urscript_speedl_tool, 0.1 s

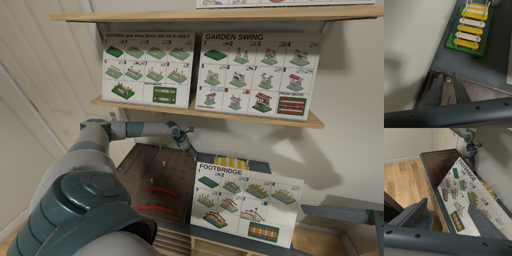R 272 398 123, -53 71 47, 66 0 75, 113. L 20 667 628, 48 87 12, 23 0 -97, 25. Base. Head 42 36. Camera 741, 0 59 81, 100 0 0

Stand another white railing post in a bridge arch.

speedl(in_tool([0.000, 0.000, 0.000, 0.00, 0.00, 0.00]), a=5) # right
rq_move(31) # right
speedl(in_tool([0.000, 0.000, 0.000, 0.00, 0.00, 0.00]), a=5) # left
rq_move(205) # left
set_base([0.000, 0.000, 0.00])
set_head([0.00, 0.00])
